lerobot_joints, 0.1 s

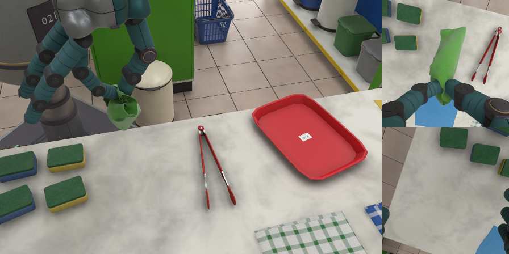R joints 43 26 3 97 -23 46 -96, 524 -664 277, 0 0 -100, 34 94 0, 202, tips 0 -119 232, 37 116 235, 0 116 235, -37 116 235. L joints -21 64 28 69 -44 70 -63, 692 -270 342, 1 0 -100, 54 84 0, 0, tips 0 13 232, 37 -164 206, 0 -15 235, -37 -164 206. Torso joints 236. Camera 1101 -658 797, -36 58 -72, 85 53 0
{"right_j1.pos": 42.8, "right_j2.pos": 26.0, "right_j3.pos": 3.1, "right_j4.pos": 97.0, "right_j5.pos": -23.2, "right_j6.pos": 46.0, "right_j7.pos": -95.8, "right_grip.pos": 100, "right_thumb_x.pos": 0.0, "right_thumb_y.pos": -119.1, "right_thumb_z.pos": 232.0, "right_index_x.pos": 36.8, "right_index_y.pos": 116.4, "right_index_z.pos": 234.7, "right_middle_x.pos": 0.0, "right_middle_y.pos": 116.4, "right_middle_z.pos": 234.7, "right_ring_x.pos": -36.8, "right_ring_y.pos": 116.4, "right_ring_z.pos": 234.7, "left_j1.pos": -21.2, "left_j2.pos": 63.6, "left_j3.pos": 27.7, "left_j4.pos": 69.1, "left_j5.pos": -43.7, "left_j6.pos": 70.3, "left_j7.pos": -63.1, "left_grip.pos": 0, "left_thumb_x.pos": 0.0, "left_thumb_y.pos": 12.6, "left_thumb_z.pos": 232.5, "left_index_x.pos": 36.8, "left_index_y.pos": -163.9, "left_index_z.pos": 205.8, "left_middle_x.pos": 0.0, "left_middle_y.pos": -15.0, "left_middle_z.pos": 234.9, "left_ring_x.pos": -36.8, "left_ring_y.pos": -163.6, "left_ring_z.pos": 206.2, "t1.pos": 235.6}

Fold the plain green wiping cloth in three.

{"right_j1.pos": 42.9, "right_j2.pos": 26.0, "right_j3.pos": 3.1, "right_j4.pos": 97.1, "right_j5.pos": -23.2, "right_j6.pos": 45.9, "right_j7.pos": -95.9, "right_grip.pos": 100, "right_thumb_x.pos": 0.0, "right_thumb_y.pos": -119.0, "right_thumb_z.pos": 232.1, "right_index_x.pos": 36.8, "right_index_y.pos": 116.3, "right_index_z.pos": 234.7, "right_middle_x.pos": 0.0, "right_middle_y.pos": 116.3, "right_middle_z.pos": 234.7, "right_ring_x.pos": -36.8, "right_ring_y.pos": 116.3, "right_ring_z.pos": 234.7, "left_j1.pos": -20.6, "left_j2.pos": 65.0, "left_j3.pos": 26.6, "left_j4.pos": 71.3, "left_j5.pos": -44.6, "left_j6.pos": 67.5, "left_j7.pos": -62.2, "left_grip.pos": 0, "left_thumb_x.pos": 0.0, "left_thumb_y.pos": -13.1, "left_thumb_z.pos": 218.9, "left_index_x.pos": 36.9, "left_index_y.pos": -164.3, "left_index_z.pos": 206.0, "left_middle_x.pos": 0.0, "left_middle_y.pos": 24.7, "left_middle_z.pos": 214.1, "left_ring_x.pos": -36.9, "left_ring_y.pos": -163.5, "left_ring_z.pos": 205.7, "t1.pos": 235.1}
